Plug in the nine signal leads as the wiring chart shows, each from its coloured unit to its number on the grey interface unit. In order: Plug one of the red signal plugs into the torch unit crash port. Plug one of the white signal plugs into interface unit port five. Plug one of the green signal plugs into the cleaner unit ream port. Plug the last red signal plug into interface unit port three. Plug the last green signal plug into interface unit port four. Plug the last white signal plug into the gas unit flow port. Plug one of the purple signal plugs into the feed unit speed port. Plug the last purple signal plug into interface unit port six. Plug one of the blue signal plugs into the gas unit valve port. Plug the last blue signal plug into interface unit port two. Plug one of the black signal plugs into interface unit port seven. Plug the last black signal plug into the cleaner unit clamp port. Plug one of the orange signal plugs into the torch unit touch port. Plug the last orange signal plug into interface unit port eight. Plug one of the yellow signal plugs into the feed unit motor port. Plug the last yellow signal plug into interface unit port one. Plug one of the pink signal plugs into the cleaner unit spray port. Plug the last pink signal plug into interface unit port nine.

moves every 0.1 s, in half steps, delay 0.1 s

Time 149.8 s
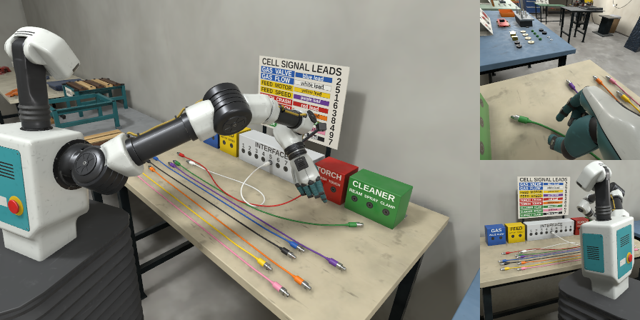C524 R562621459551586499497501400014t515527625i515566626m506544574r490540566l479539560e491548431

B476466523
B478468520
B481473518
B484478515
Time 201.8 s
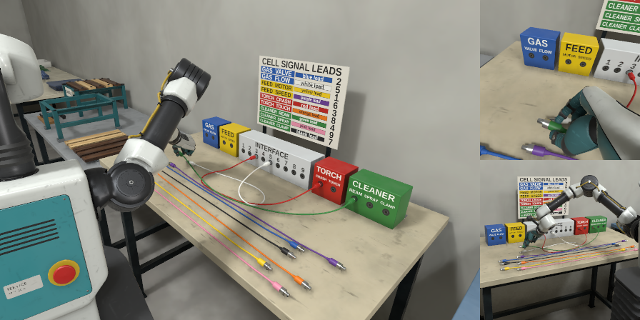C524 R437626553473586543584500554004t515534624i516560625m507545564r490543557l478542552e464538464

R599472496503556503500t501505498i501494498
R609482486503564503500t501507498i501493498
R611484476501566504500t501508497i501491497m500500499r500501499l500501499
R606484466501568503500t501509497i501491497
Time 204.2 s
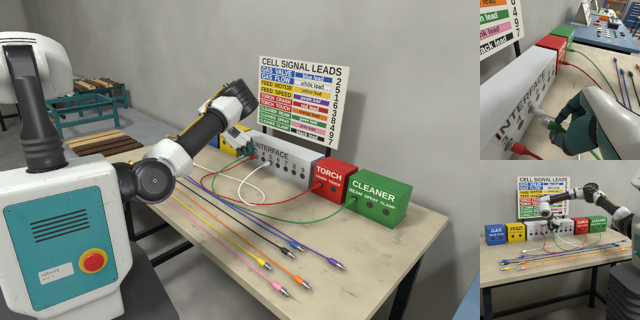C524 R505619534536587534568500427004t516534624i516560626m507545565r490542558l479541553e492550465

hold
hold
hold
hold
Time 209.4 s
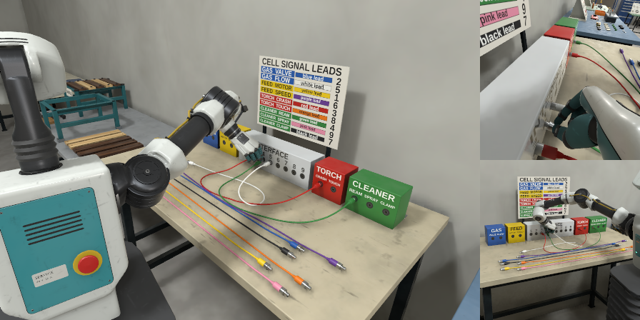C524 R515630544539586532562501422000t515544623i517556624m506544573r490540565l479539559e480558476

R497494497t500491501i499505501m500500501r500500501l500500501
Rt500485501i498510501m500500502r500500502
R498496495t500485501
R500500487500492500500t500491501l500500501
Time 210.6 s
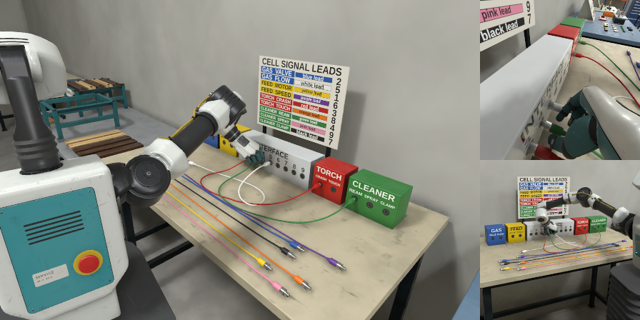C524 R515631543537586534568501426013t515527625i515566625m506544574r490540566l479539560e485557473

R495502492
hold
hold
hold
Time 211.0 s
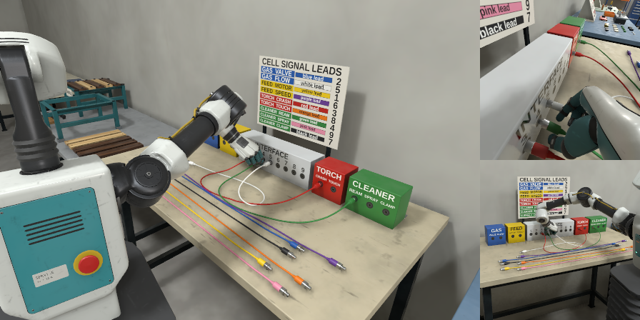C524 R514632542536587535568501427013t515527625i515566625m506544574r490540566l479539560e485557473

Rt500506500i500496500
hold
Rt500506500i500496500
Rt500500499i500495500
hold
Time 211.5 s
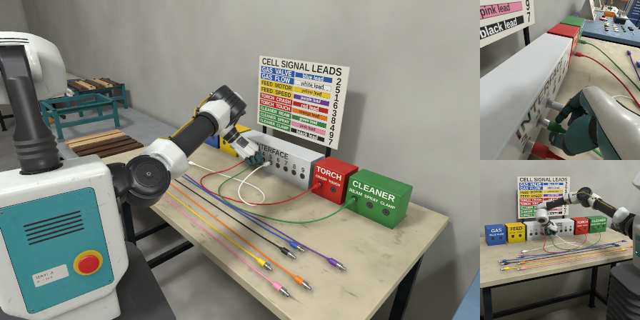C524 R514632542536587535568501427006t515532625i515561625m506544574r490540566l479539560e485557473

Rt500499500i500495500
Rt501508498i501493498
Rt503525491i504478490m500500498r500500498l500500498
Rt505540480i507466479m500500497r500500497l501500497
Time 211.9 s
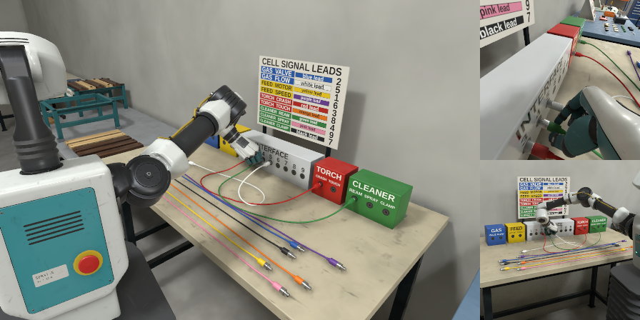C524 R514632542536587535568501427004t515532624i517558625m506544574r490540566l478539559e485557473

Rt506543476i508462474m500500497
Rt506541478i506460474m500500497r500500497l501501497
Rt506541477i507461474m500500497r500500497
Rm500500497l500500498
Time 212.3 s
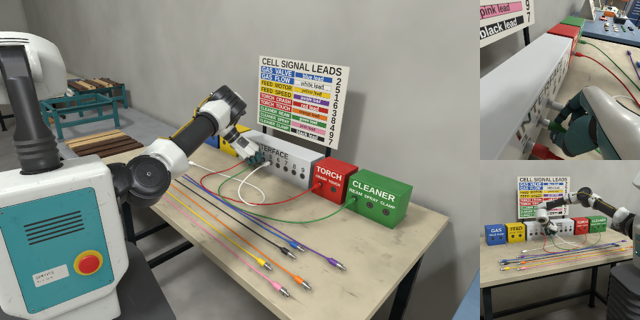C524 R514632542536587535568501427002t515534624i516558625m507544570r490540562l479540556e485557473

Rm500500497r500500497l500500498
hold
R497494497500502500500i508460474m500500497r500501497l500501498
R496490501500508500500
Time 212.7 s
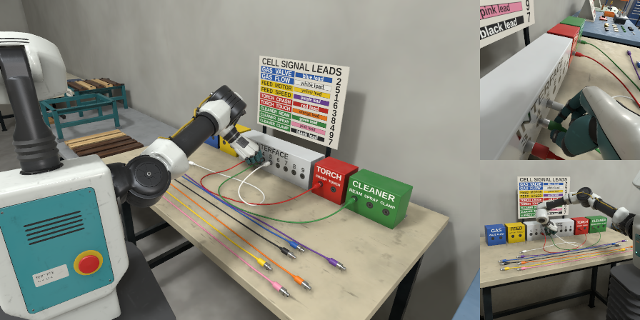C524 R514632542536587534568501427002t515535623i517558625m507544567r490540559l479540553e484557473

R494486506501514498500
R499490504501510498500t507539478m500501498r499501498l500501498
R503494499
R508498495500498500500
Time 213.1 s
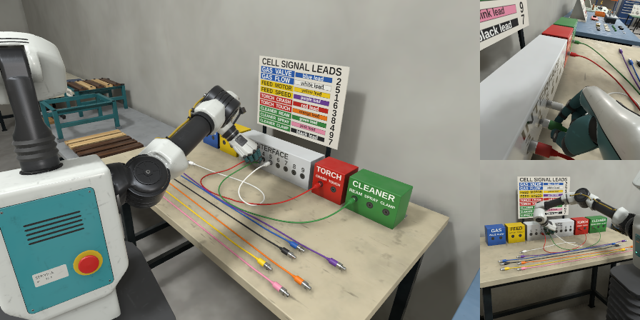C524 R514631543539586532563500422002t514536623i516559625m507545564r490541557l478541551e481558476

R510498495i509459474m500500499r500502499
R508498501502504501500
R502496507502514501500
R500494511501520498500
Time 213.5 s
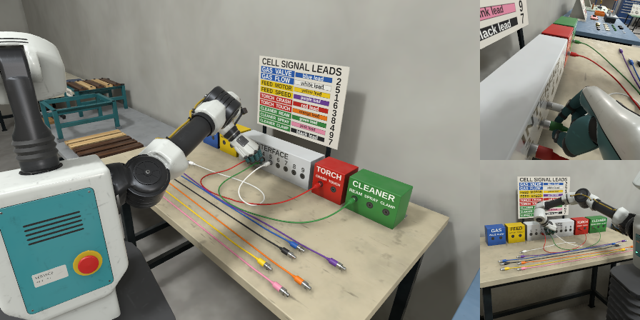C524 R515631543540587530560500420001t511537623i516559625m507545563r490543556l478541551e479559477

R500494513501518498500t511537479
R504492506502508501500
R510492502502496501500
hold
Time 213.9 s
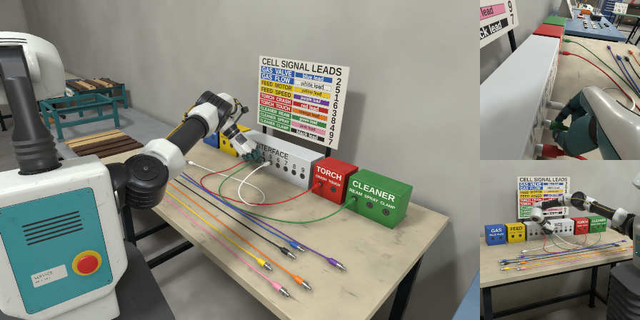C524 R515631544542587527554500416000t511537622i516560625m507545563r490543556l478541551e476562479

R508494501
R506496502503498499500t512536480i510457473
hold
hold
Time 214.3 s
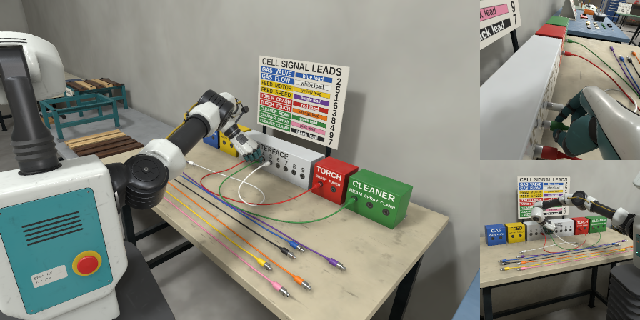C524 R515631544541587528555500417000t511538622i516560625m507545563r490543556l478541551e477561479

hold
R511494500501494498500t513536480
R513494498501490498500
R510496502503496499500
R506498506503506499500
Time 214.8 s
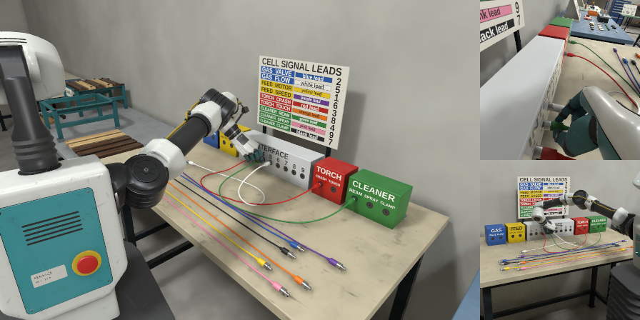C524 R515631544540587529558500419000t511537622i516560625m507545563r490543556l478541551e478560478

R505498510503512499500
R503498510501510498500
R505498504503502499500t514536480
R509500499503492499500
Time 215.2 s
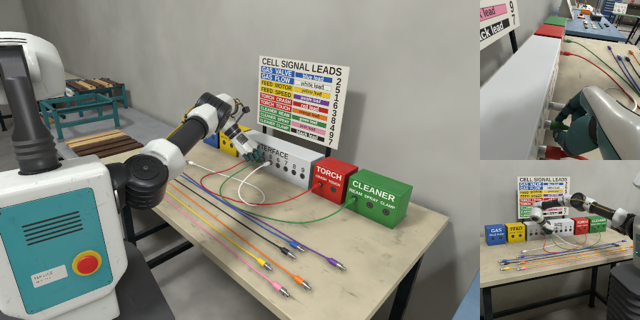C524 R515631545543587526553500415000t512538622i515561625m507545563r490543556l478541551e475564480

R512500496502488501500
R512500496500488500500
R509500499501496498500
R506498502503504499500
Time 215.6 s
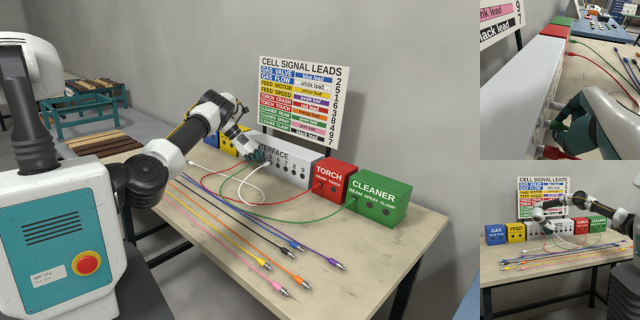C524 R515631544541587529558500419000t513538622i515561625m507545563r490543556l478541551e477561479

R506498502503506499500
hold
Rt514534481i511457473
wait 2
R503496497t508519493i505475490
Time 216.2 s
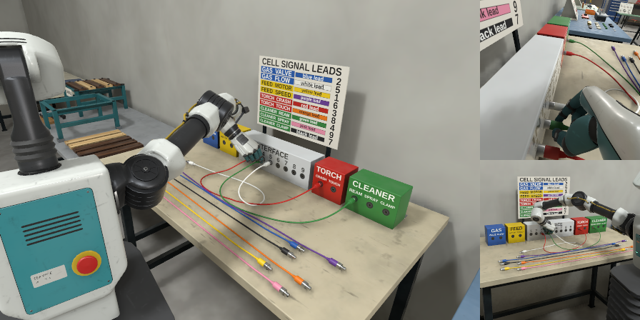C524 R515631544542587528556500417000t513538622i515561625m507545563r490543556l478541551e476562479

R500494494t500501500i500500501
R500494494500500500500t500498500i500503500
R499492496t500497499i500505499
R496478492t502493500i500506499m500500502r500499502l500499501
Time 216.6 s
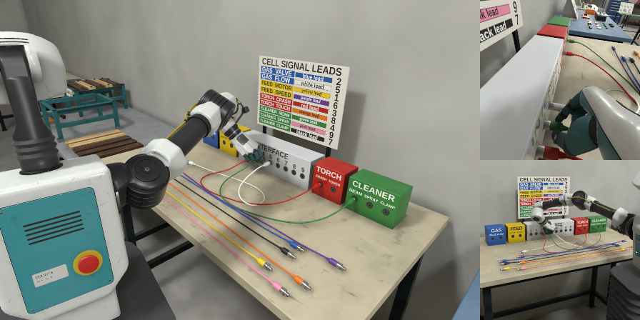C524 R515631544541587528556500417005t512534623i515563625m507545563r490543556l478541551e477561479

R491458488t503492501i500506500m500497504r500496503l500498505
R481444476500492500500i499502500m500499507r500499505
R471442468500482500500t501497501i500499500m500500506r500499503
R457448467499468502500m500500506r500501505
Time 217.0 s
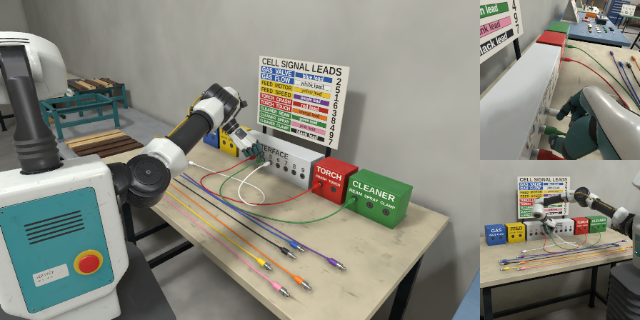C524 R512622541540587530561500421014t515527624i515568625m507543569r490541560l478539555e482553473

R447458476499454502500i500499500m499500505l501500502
R436474496497442503500m499500502
R431490513496436505500m500501502r500500502
R424502521496434505500l500500502
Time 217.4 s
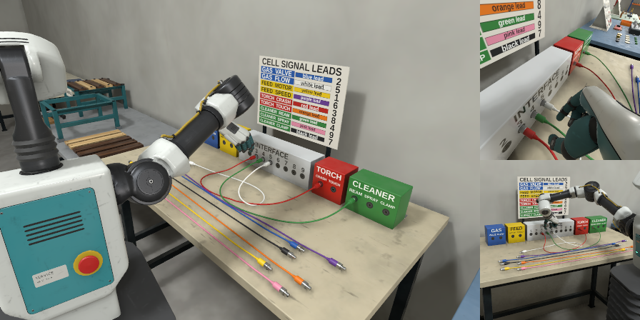C524 R499617541523588541586501449014t515527624i515567625m506543573r490541564l479539557e491548465

R417506519498432506500
R410506514498432506500r500499501l500500502
R410504508499432504500
R403504499501432503500r500499501
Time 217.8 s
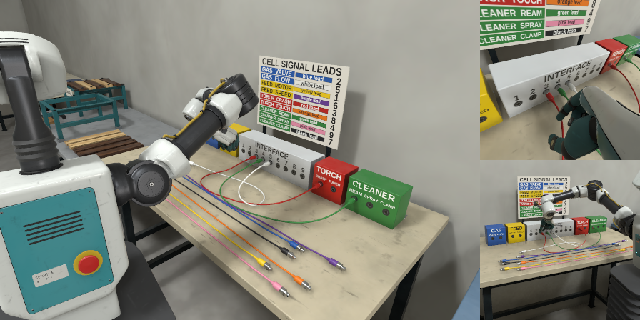C524 R480619545500589545600503495014t515527624i515567625m507544574r490540565l478539559e493547462

R395504492503432503500
R394504483504432501500
R394504476504432501500
R392504469506434500500
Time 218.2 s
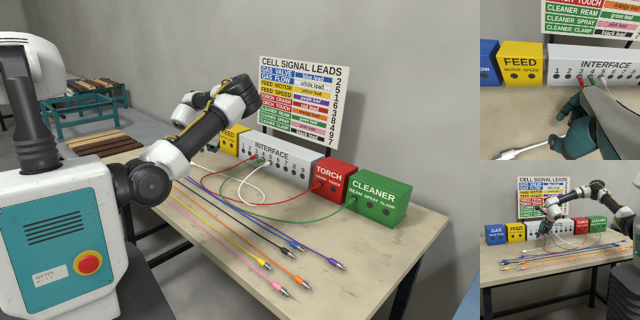C524 R458620542478589541591503542014t515527624i515567625m507544574r490540566l478539560e496547459

R392504463508436501500
R410504465508448501500
R436504472506460500500
R465502485504478501500
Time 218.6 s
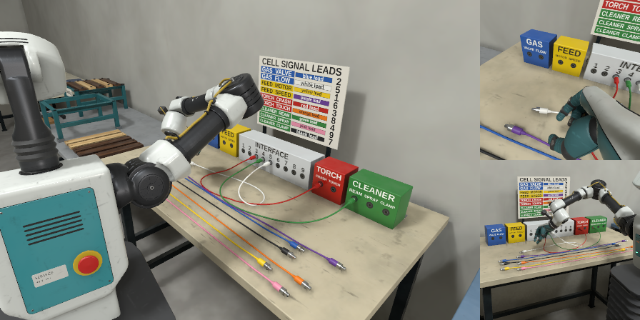C524 R439622536464587534569500573014t515527624i515567625m507544574r490540566l478539560e496546458

hold
hold
hold
hold
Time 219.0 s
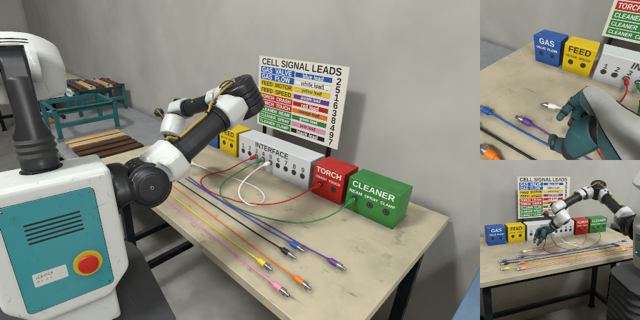C524 R438622535462586533566500575014t515527624i515567625m507544574r490540566l478539560e497547458

hold
R499498497
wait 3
B501496500
B504485500
B507472500
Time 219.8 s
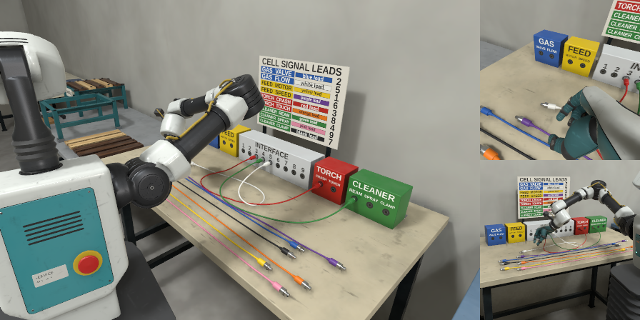C524 R439622536462586534566500575014t515527624i515567625m507544574r490540566l478539560e499547460

R504502506 B509463499
B509462499
B507471499
R495492492501500498500 B503486500
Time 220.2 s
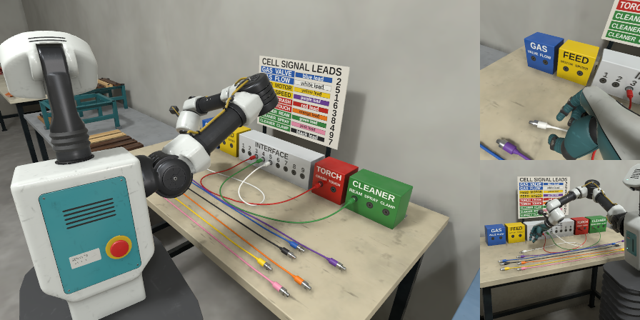C524 R451623549462586533567501575014t515527624i515567625m507544574r490540566l478539560e509547471

hold
hold
hold
R504502506
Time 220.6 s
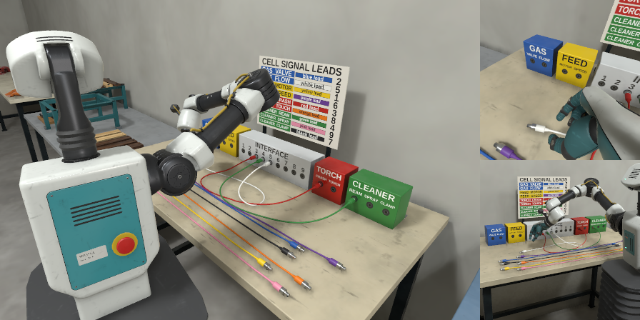C524 R450622547463587534566499575014t515527624i515567625m507544574r490540566l478539560e508545471

hold
hold
hold
hold
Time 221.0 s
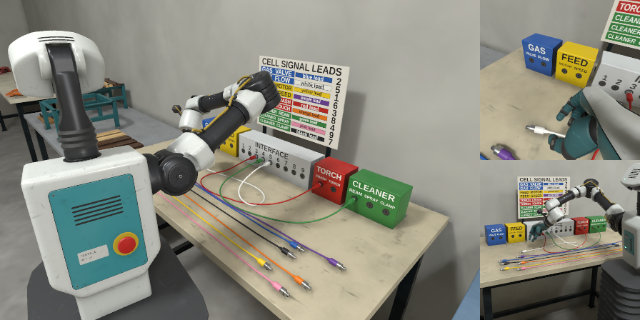C524 R451622548463587533567500575014t515527624i515567625m507544574r490540566l478539560e509546471

R490514511500494500500
R483532530500490500500
R479546541500486500500
R477550541502486501500
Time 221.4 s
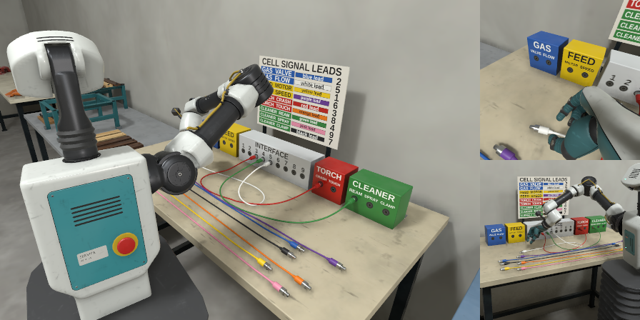C524 R448628553461587531562500578014t515527624i515567625m507544574r490540566l478539560e499541476

R484548526502490501500
R492540510500494500500
R500532500
R501524498
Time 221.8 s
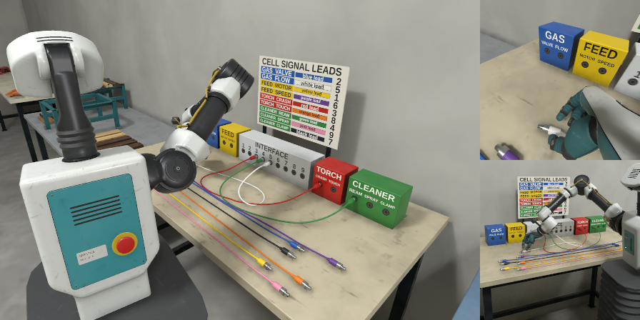C524 R446638557459587528558500582014t515527624i515567625m507544574r490540566l478539560e489540482

R499518497
R498516499
R499510497
hold
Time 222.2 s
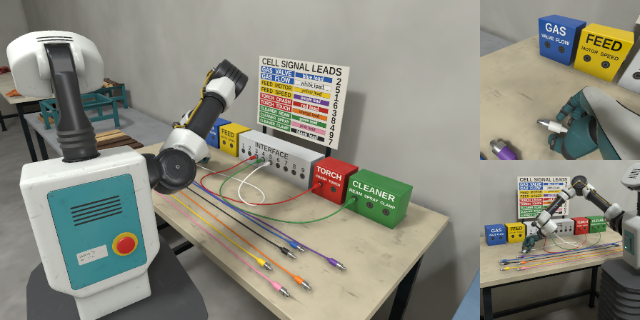C524 R446641557459587529558500582014t515527624i515567625m507544574r490540566l478539560e486541484

Rt500502500i500497500
Rt500506499i501493499m500500498r500501498l500500498
Rt501511498i502488497m500500497r500500497l501500497
Rt501516496i502484495m500500497
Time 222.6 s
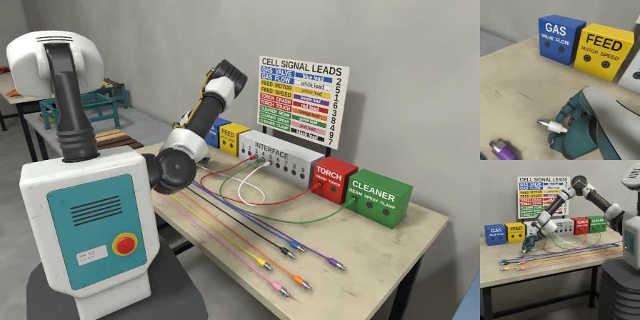C524 R446642557459587529558500582006t516532623i516561624m507544573r490540564l479539558e485541484

Rt501517494i502484494m500500497r500500497l501501497
Rt501514495i502487495m500500497r500500497
Rt500512496i502490496m500500497l500500498
Rt500505499i501496499m500500497r500500497l500500498
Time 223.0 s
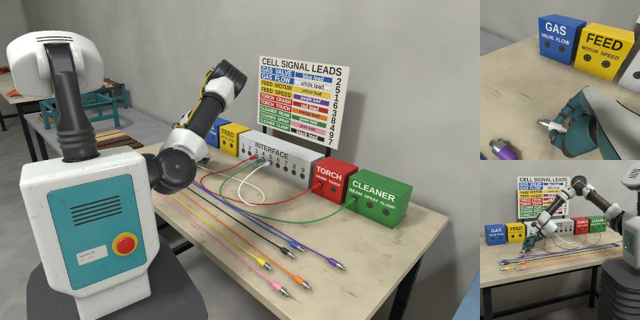C524 R446642557459587529558500582003t516534623i516559624m507544569r490540561l479540555e485541484

Rt499504499i500497499m500500497l500500498
Rm500500497r500501497l500501498
Rt499506499i500495499m500500497l500501498
Rm500500497r500501498l500501498
